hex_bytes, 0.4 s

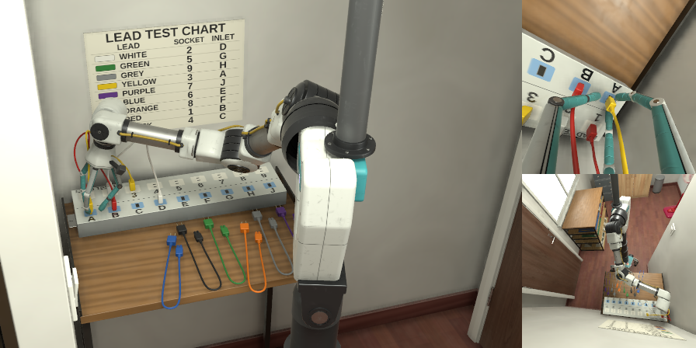R -430 1224 1647, -24 97 -6, -92 -25 -29, 32, tips 0 -25 201, 18 11 200, -18 10 200. Base. Camera 2116, 2 56 83, 100 -3 0

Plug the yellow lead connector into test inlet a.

8048017FB80580F7F7D3D8008307F6800800800800800800800800800
